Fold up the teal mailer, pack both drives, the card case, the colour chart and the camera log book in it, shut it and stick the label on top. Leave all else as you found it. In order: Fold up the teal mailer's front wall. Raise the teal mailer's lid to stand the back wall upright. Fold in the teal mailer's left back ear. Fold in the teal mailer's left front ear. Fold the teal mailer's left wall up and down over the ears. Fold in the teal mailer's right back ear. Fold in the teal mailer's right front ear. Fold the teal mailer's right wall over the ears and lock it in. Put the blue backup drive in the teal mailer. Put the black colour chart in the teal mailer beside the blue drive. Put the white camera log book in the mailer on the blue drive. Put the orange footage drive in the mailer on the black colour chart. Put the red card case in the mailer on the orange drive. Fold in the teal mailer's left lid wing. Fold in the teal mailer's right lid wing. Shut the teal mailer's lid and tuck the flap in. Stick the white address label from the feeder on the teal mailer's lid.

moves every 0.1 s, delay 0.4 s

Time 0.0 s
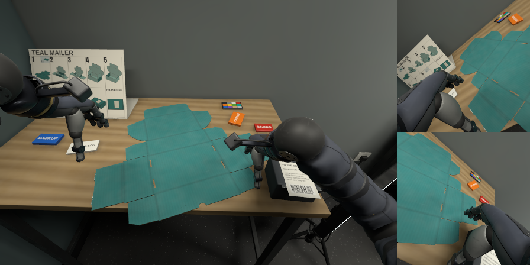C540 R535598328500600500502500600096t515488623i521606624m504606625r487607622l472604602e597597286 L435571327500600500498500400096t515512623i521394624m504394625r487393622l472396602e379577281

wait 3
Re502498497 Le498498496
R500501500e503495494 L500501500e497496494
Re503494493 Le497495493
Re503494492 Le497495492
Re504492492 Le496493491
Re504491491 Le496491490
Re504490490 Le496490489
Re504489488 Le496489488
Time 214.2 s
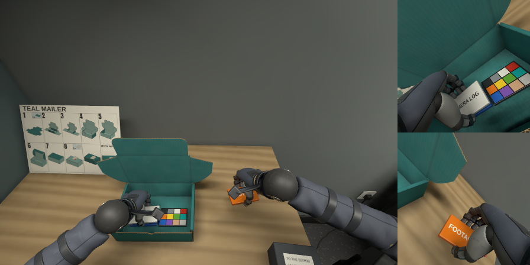C540 R534637330500600500480500598051t515512624i521578625m503578625r488577622l473588610e612598270 L451655323500600500500500400052t515489624i521421625m504421625r488426622l472426609e390618245

R496499494500505499500
R498500498500503499500
R499500500 Lr500502500
hold
hold
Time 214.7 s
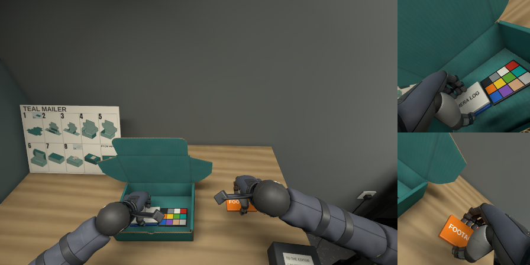C540 R531635323500600500498500600051t515512624i521578625m503578625r488577622l473586610e607603271 L451656323500600502500502400047t515486624i520424625m504423625r488428621l472427609e390618245

Lr500502500
hold
R499499502
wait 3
L499505499
L499503499
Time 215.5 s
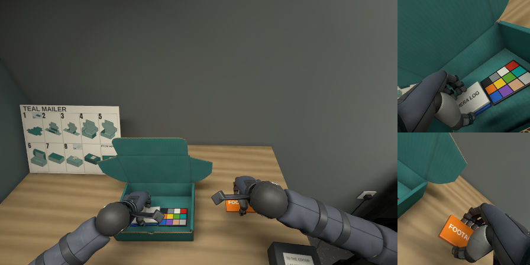C540 R530635323500600500500500600051t515512624i521578625m503578625r488577622l473586610e605604272 L451656323500600502500502400047t515486624i520424625m504422625r488432621l472427609e390618244

L499502499
L499501500
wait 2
L499501499t501490499i500506499m500504499
L499500499t500501500i500501500m500501500
L499499500t500502500i500499500m500499500r500498500l500498500
L499497500t500503500i500497500m500497500r500497500l500497500
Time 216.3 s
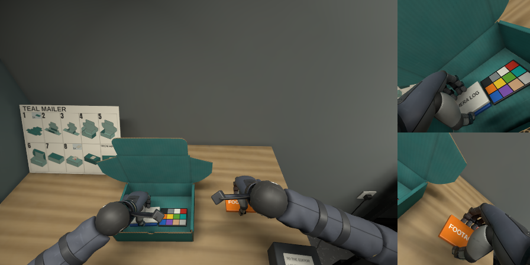C540 R530635323500600500500500600051t515512624i521578625m503578625r488578622l473587610e605604272 L451656323500600501500501400047t515485624i520424625m504422625r488432621l472427609e390618244

L499491500t500503500i500495500m500495500r500495500l500495500
L499485500t500507500i500491500m500492500r500488500l500488500
L500479500t500513500i500485500m500486500r500477500l500482498
L500476499m500489500r500480500
L499474499t500507500
L497475500r500496500l500497499
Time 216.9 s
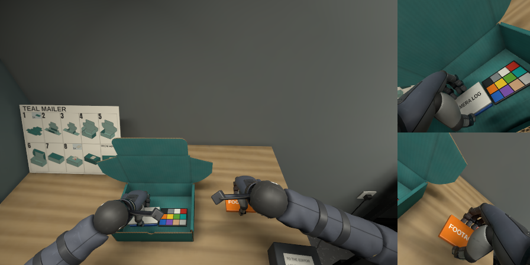C540 R530635323500600500500500600051t515512624i521578625m503578625r488578622l473587610e605604272 L450653323500600500500500400055t515489624i520420625m504418625r488428621l472423610e390618245

L495481500l500498499e493491508
R499500500 L491486500500501500500l500498499
R496500500 L482489499500504500500i501500500
R491499499e494501507 L473492498500506500500
R484499500t501521497r500497499 L464494497501508499500
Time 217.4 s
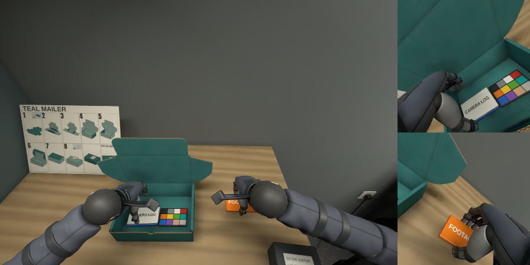C540 R530635323500600500500500600051t515512624i521578625m503578625r488578622l473587610e605604272 L449640322500600500500500400080t515501624i520406625m504406625r488406622l472406607e389616249

R478499500 L459494497502509499500
R472499500 L459495496502510500500
R468499500 L464496496502510500500
R464500501 L468498499502510499500
R462500501e463507517 L472499501502510499500
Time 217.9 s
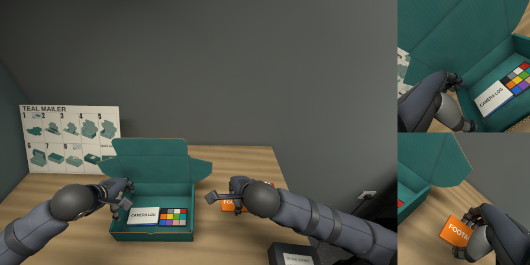C540 R525635323500600500500500600051t515512624i521578625m503578625r487577622l473587610e602604274 L436635322500600501490501401080t515501624i521406625m504406625r488405622l472404606e376604244

R462500500 L475500501502510499500e488452494
R464500500 L478501500502510499500e494471491
R465500500 L479501500502511499500
R464500500 L476500500503512499500
R464500500 L474500500503513498500
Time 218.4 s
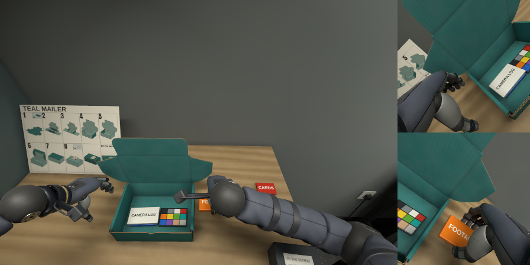C540 R507635323500600500500500600051t515512624i521578625m503578625r487577621l473587610e585609283 L418634321502600505471505404080t515501624i521406625m504406625r488405622l472404606e361574234

R466500500e468498507 L474500501503514498500
R471499500 L477500502504514498500
R477499501 L481500503504514498500
R483502501 L485500503503514498500e500504503
R486508500 L488500503503513498500
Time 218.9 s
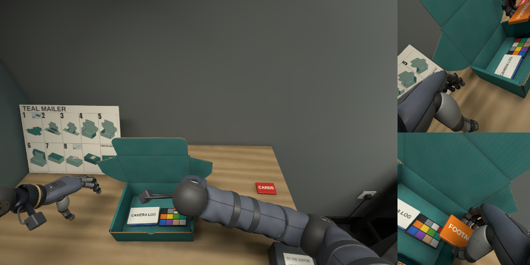C540 R488635323501600500500500600051t515512624i521578625m503578625r487577621l473588610e566611288 L406634321506599509451511413080t515501624i521406625m504406625r488405622l472404606e360569227

R489515500 L492501504503513498500
R491520500 L495501506503512497500
R493521500e498503495 L496502509502512497500
R496519500 L495501513502511498500e502507520
R499516500 L494500516503511498500
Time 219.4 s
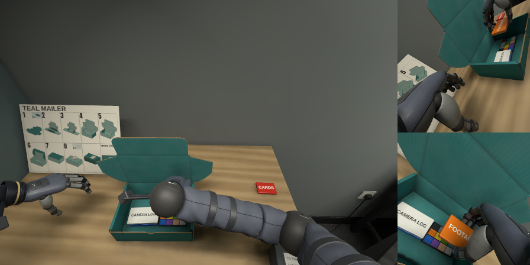C540 R477637324500600500500500600051t515512624i521578625m503578625r487577621l473588610e555611290 L397634323513598513432518429080t515501624i521406625m504406625r488405622l472404606e361571226

R501514500 L496502517503511497500
R501513500 L497501518502511496500
R501513500 L499500519501510497500
R501513500 L500500519501510498500
R501512500 L501500517502509498500
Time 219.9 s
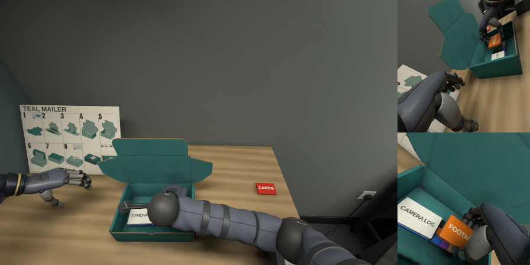C540 R474648324500600500500500600051t515512624i521578625m503578625r487577621l473588609e553614287 L394635329521597514419525446080t515501624i521406625m504406625r488405622l472404606e362576235

R500511500 L502499516502509497500
R500509500 L503499516501509497500
R500507500 L505498517501509498500
R501506500 L507498517501509498500
R500504500 L509497515500509498500
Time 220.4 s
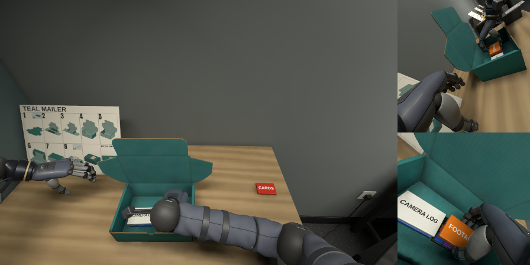C540 R475655324500600500500500600051t515512624i521578625m503578625r487577621l473588609e554616285 L394636339529595512413531463080t515501624i521406625m504406625r488405622l472404606e369590249

L509497513500508498500
R500501499 L507497510501506499500
L505498507500504499500
L503498504500502500500
L502499501500501500500
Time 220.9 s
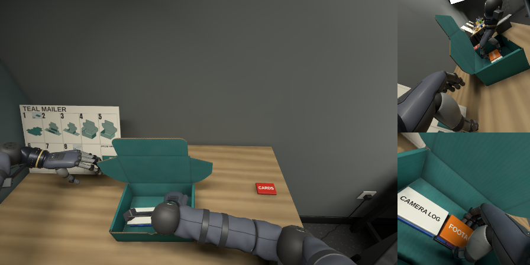C540 R474658324500600500500500600051t515512624i521578625m503578625r487577621l473588609e554617283 L398635347535593508409536479080t515501624i521406625m504406625r488405622l472404606e377593266

hold
hold
hold
R500501500t500512499i500494499m501496499r500499500l500501500
Rt500501500i500499500m500499500r500499500l500501500
R500500500t500499500i500501500m500501500r500501500
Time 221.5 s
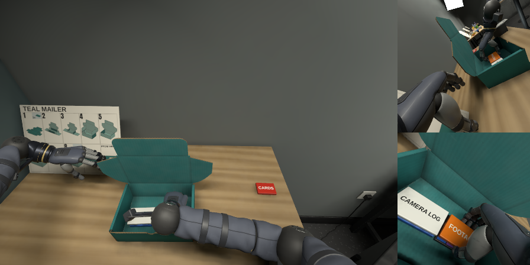C540 R474658324500600500500500600051t515512624i521578625m503578625r487577621l473588609e554617284 L400634350537593506409537484080t515501624i521406625m504406625r488405622l472404606e381593273

Rt500498500i500503500m500503500r500503500l500502499
Rt500497500i500504500m500504500r500504500l500504499
Rt500494500i500508500m500508500r500509500l500507497
Rt500493500i500508500m500509500r500510500l499508497
Rt500496500i500506500l499505498
Rt500499500l499502499
Rt500501500l500499501
Rl500498501
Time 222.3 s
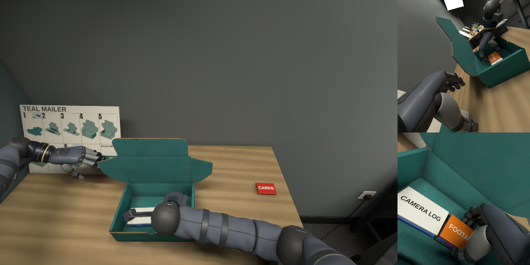C540 R474658324500600500500500600060t515507624i521583625m504583625r487582622l473590609e554617283 L400634350537593506409537484080t515501624i521406625m504406625r488405622l472404606e381593273

R500499500
R500496500
R500490500
R501482499e501494507
R502474499l500501500
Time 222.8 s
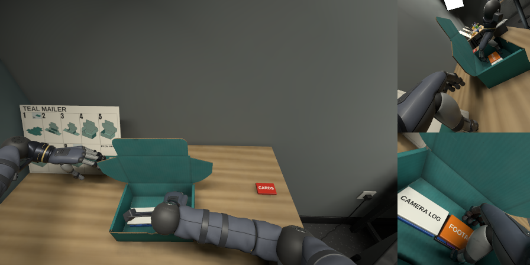C540 R474658324500600500500500600070t515504624i521589625m504589625r487590622l473592608e554617283 L400634350537593506409537484080t515501624i521406625m504406625r488405622l472404606e381593273

R502470499
R502468500
R503472499
R506479499
R513485499
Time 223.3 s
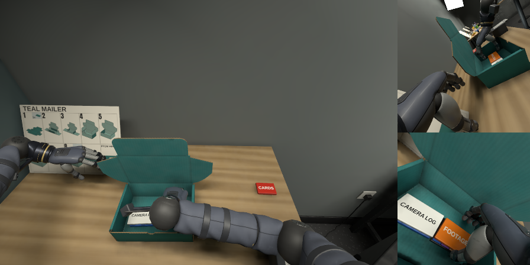C540 R475649324500600500500500600070t515504624i521589625m504589625r487590622l473591609e554615286 L400634350537593506409537484080t515501624i521406625m504406625r488405622l472404606e381593273

R525489499e523496503
R536492498
R543493498
R545495499
R543498500
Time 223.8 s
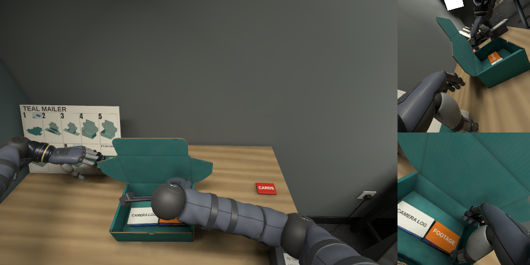C540 R479637323500600500500500600070t515504624i521589625m504589625r487590622l473591609e556612289 L400634350537593506409537484080t515501624i521406625m504406625r488405622l472404606e381593273

R542500501e541494489
R543501503
R544502506
R545504508
R545505510
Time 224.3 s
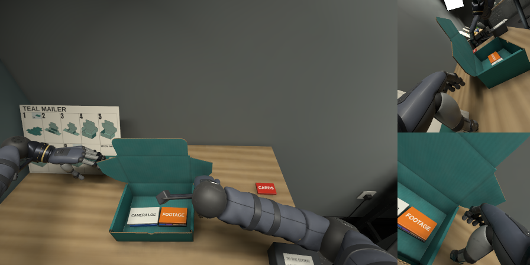C540 R502635323500600500500500600070t515504624i521589625m504589625r487590622l473591609e576611286 L400634350537593506409537484080t515501624i521406625m504406625r488405622l472404606e381593273

R544504511e539484481
R542505511
R539505512
R535506513
R531505514
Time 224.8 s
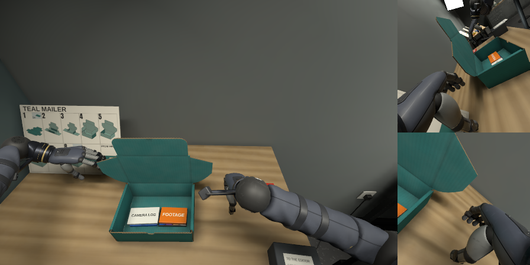C540 R525636327500600500500500600070t515504624i521589625m504589625r487590622l473591609e598606276 L400634350537593506409537484080t515501624i521406625m504406625r488405622l472404606e381593273

R529507516
R527510518
R525513520
R524516522
R522517523e503496500
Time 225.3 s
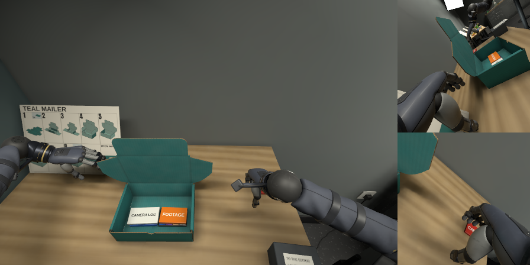C540 R545639334500600500500500600070t515504624i521589625m504589625r487590622l473591609e613598267 L400634350537593506409537484080t515501624i521406625m504406625r488405622l472404606e381593273

R521517523
R519515521
R516513518
R512510515501501500500
R508507511
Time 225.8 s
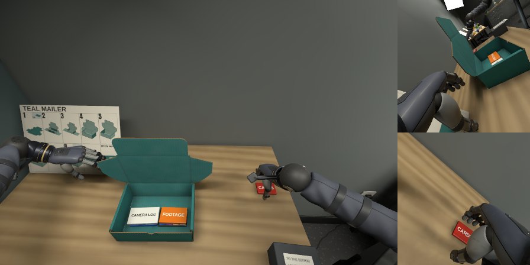C540 R558647345500600499500501600070t515504624i521589625m504589625r487590622l473591609e617595265 L400634350537593506409537484080t515501624i521406625m504406625r488405622l472404606e381593273

R504504506
R501501503500500500500
R500500501
hold
hold
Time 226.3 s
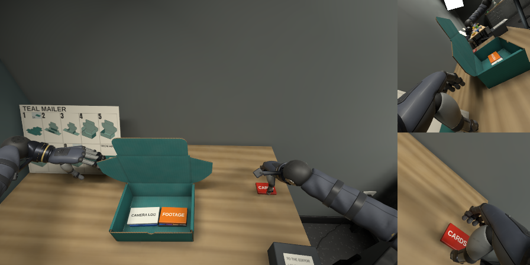C540 R565653354500600500501500600070t515504624i521589625m504589625r487590622l473591609e615596266 L400634350537593506409537484080t515501624i521406625m504406625r488405622l472404606e381593273

hold
R500500499
R501500498
hold
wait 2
R500501500
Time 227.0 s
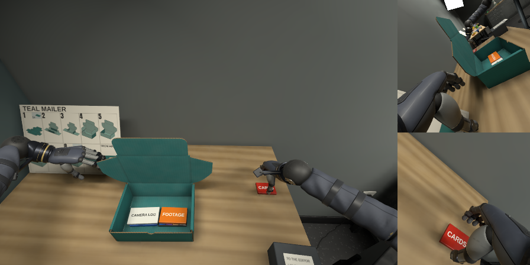C540 R565653354500600500501500600070t515504624i521589625m504589625r487590622l473591609e615596267 L400634350537593506409537484080t515501624i521406625m504406625r488405622l472404606e381593273

R500503500
R500506500
R500508499
R501510499
R501511500
R500511500
R500509499
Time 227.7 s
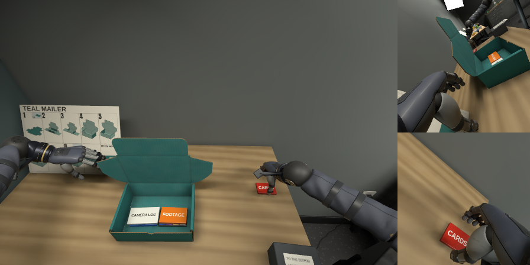C540 R565654354500600500501500600070t515504624i521589625m504589625r487590622l473591609e615596266 L400634350537593506409537484080t515501624i521406625m504406625r488405622l472404606e381593273

R500507499
R500505500
hold
hold
Rt500504500i500496500m500496500r500496500l500496501
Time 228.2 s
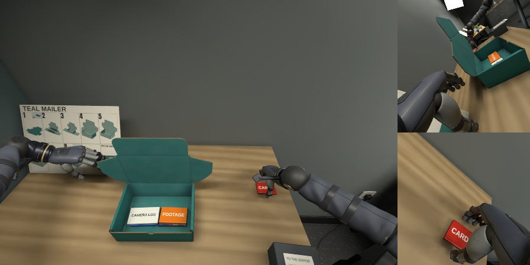C540 R565660353500600499501501600070t515504624i521589625m504589625r487590622l473591609e614598266 L400634350537593506409537484080t515501624i521406625m504406625r488405622l472404606e381593273

Ri500495500m500495500r500495500l500495501
Rt500504500i500495500r500495500l499497500
Rt500504500i500495500m500495500r500495500l499501499
Rt500504500i500495500m500495500r500495500l499503498
Rt500504500i500495500m500495500r500495500l499503498
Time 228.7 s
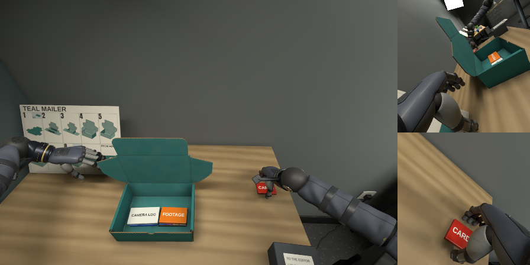C540 R565661354500600500501500600066t515506625i521587625m504588625r487588622l473587610e614599266 L400634350537593506409537484080t515501624i521406625m504406625r488405622l472404606e381593273

Rt500504500i500495500m500495500r500495500l499508498
Rt500504500i500495500m500495500r500495500
Rt500504500i500495500m500495500r500495500
Rt500499500i501500500m500495500r500495500
Rt500499500m500495500r500495500
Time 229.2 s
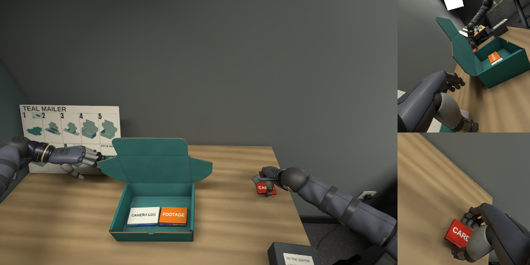C540 R565661354500600500501500600054t515512624i521579625m504581625r487580622l473583611e614599266 L400634350537593506409537484080t515501624i521406625m504406625r488405622l472404606e381593273

Rm500495500r500499500
R500498499m500495500r500501500
R500495499t500505500i499498500m501500500r500499500
R499490499t501514498i499494499m501499499
R499485500t501522497i499490499m500497499r500497499l500499500
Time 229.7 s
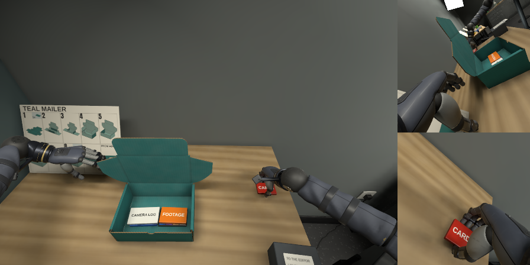C540 R565661353500600500501500600049t515512625i522577625m504575625r487573622l472590609e614599266 L400634350537593506409537484080t515501624i521406625m504406625r488405622l472404606e381593273

R499484499i500490498m500494498r500497499
R498484498t500520497i500488498m500492498
R496485495l500498500
R494486491
R490485485
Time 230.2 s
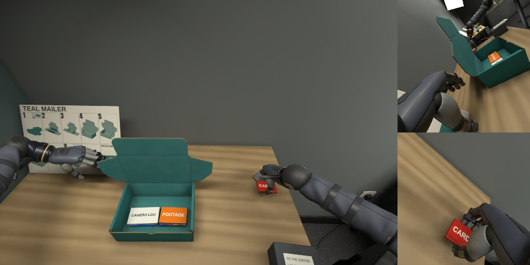C540 R565656353500600500501500600045t516515624i521576625m504575625r487574622l472589609e615598265 L400634350537593506409537484080t515501624i521406625m504406625r488405622l472404606e381593273

R486484481t500521496l500498500e505494497
R482484477
R480484475
R478485475l500498500
R477487476
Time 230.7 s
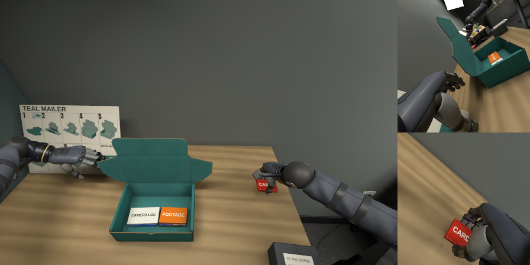C540 R561648348500600500501500600045t516515624i521575625m504574625r487573621l472587609e617596264 L400634350537593506409537484080t515501624i521406625m504406625r488405622l472404606e381593273

R475489479
R474491482l500498500
R474492487
R473493489
R471494490e482509516
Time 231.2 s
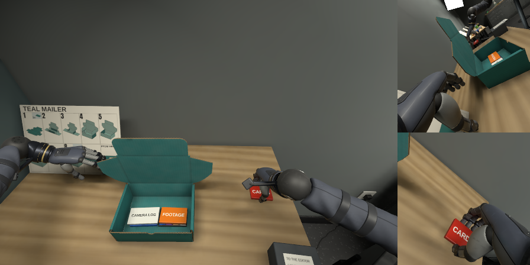C540 R550641335500600500501500600045t516515624i521575625m504574625r487573621l472584609e617596264 L400634350537593506409537484080t515501624i521406625m504406625r488405622l472404606e381593273

R469495490t499521496l500498500
R467495490
R465495490500499500500
R464496492
R464497494l500498500
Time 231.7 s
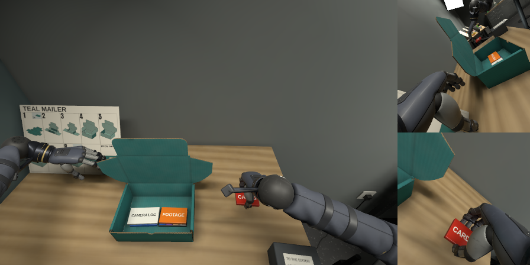C540 R535637328500600500501500600045t516515624i521575625m504574625r487573621l472582609e609601270 L400634350537593506409537484080t515501624i521406625m504406625r488405622l472404606e381593273

R464498496e467508518
R464499498
R463499499
R463500500l500498500
R461501500
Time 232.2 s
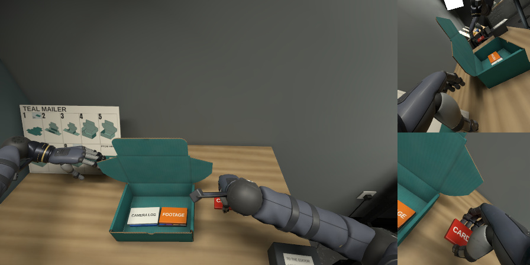C540 R516635324500600500500500600045t515515624i521575625m504574625r487573621l472579609e594608279 L400634350537593506409537484080t515501624i521406625m504406625r488405622l472404606e381593273

R459501500e460501512
R459500500
R461500500r501497500l500498500
R468500500
R475501500
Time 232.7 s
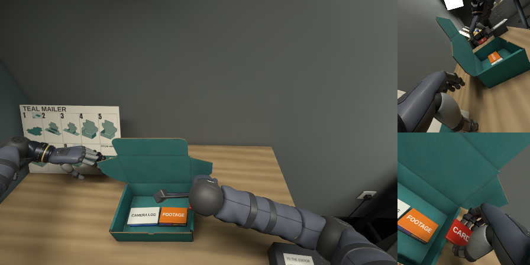C540 R496635324500600500500500600045t515515624i521575625m504574625r487573621l472577609e574611286 L400634350537593506409537484080t515501624i521406625m504406625r488405622l472404606e381593273

R483505500
R488510501t500520496l501498500
R492516501e496502498
R493519501
R496518500
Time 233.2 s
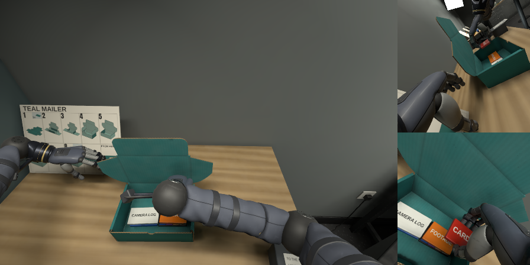C540 R478636324501600500500500600045t515515624i521575625m504574625r488574622l472575609e556611290 L400634350537593506409537484080t515501624i521406625m504406625r488405622l472404606e381593273

R498516499
R500516500
R500515500
R501514499
R501514499
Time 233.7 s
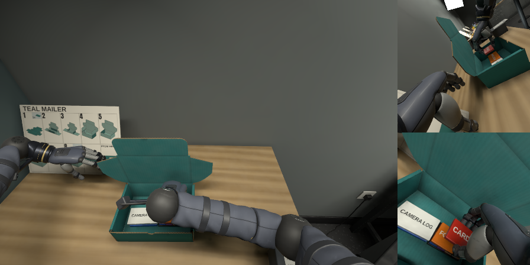C540 R474644324500600500500500600045t515515624i521575625m504574625r488573622l473573609e553612288 L400634350537593506409537484080t515501624i521406625m504406625r488405622l472404606e381593273

R500513500
R500510500
R500507499
R500505500
Rt501521497l500499500
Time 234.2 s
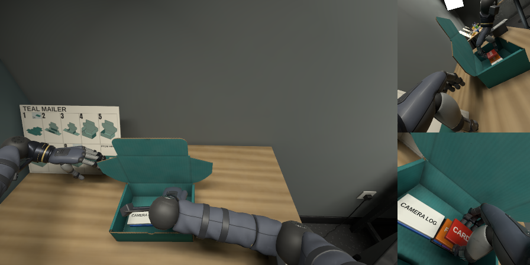C540 R474652324500600500500500600045t515515624i521575625m504574625r488573622l473573609e554615285 L400634350537593506409537484080t515501624i521406625m504406625r488405622l472404606e381593273

hold
hold
Rt500511499i500495499m500496499r500498500
Rt500500499i500499500m500499500r500501500l500501500
Rt500499500i500502500m500502500r500502500l500502500
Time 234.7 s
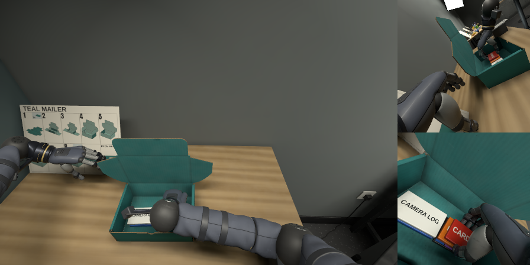C540 R474655324500600500500500600045t515515624i521575625m504574625r488573622l473573609e554616284 L400634350537593506409537484080t515501624i521406625m504406625r488405622l472404606e381593273

Rt500498500i500503500m500503500r500503500l500504500
Rt500497500i500504500m500504500r500504500l500505500
Rt500493500i500508500m500509500r500511500l500512500
Rt500486500i500516500m500517500r500517500l500518498
Rt500485500i500518500m500519500r500519500l500517497
Rt500490500r500513500
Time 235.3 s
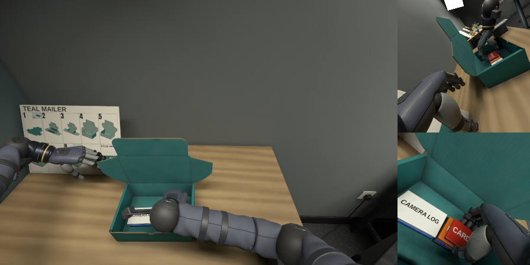C540 R474655324500600500500500600050t515512624i521577625m504576625r488576622l473575609e554616284 L400634350537593506409537484080t515501624i521406625m504406625r488405622l472404606e381593273

Rl500505498
Rl500503499
hold
hold
hold
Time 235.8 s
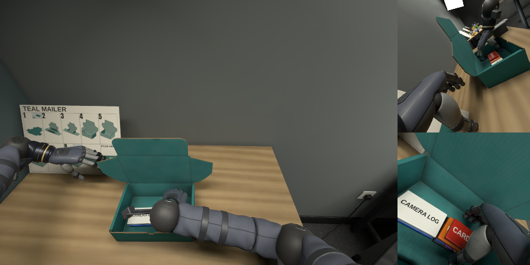C540 R474655324500600500500500600087t515495624i521597625m504597625r488598622l472596606e554616284 L400634350537593506409537484080t515501624i521406625m504406625r488405622l472404606e381593273

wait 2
L501500500
L502501500
R500501500 L504501499
R500503499 L506501499
R499506498 L508500499
R498508497e499501500 L510501498
R498509497 L510502498
R499509498 L510502498
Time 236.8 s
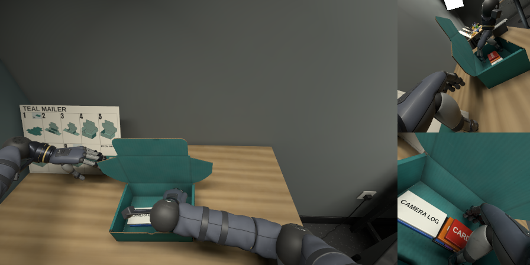C540 R474656324500600500500500600088t515495624i521598625m504598625r488598622l473598606e554616284 L401634350537593506409537484080t515501624i521406625m504406625r488405622l472404606e381593272

R500508499 L510501498
R501507499 L509501498
R501507499 L507501498
R501509500 L505502498
R501510500 L503502498
